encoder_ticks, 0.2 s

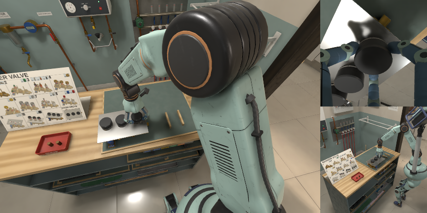R joints -23 23 103 -3 48 -159, 433 191 114, -2 0 -100, -100 -8 2, 49, tips 0 -33 146, 28 16 146, -26 15 145. Torso joints 285. Base. Head -17 52. Camera 44 188 669, 59 -18 -78, -30 -96 0
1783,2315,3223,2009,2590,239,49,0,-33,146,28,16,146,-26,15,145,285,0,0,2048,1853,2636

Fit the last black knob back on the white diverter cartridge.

1784,2323,3226,2008,2578,240,34,0,-9,135,-3,-2,129,3,-1,129,285,0,0,2048,1853,2636
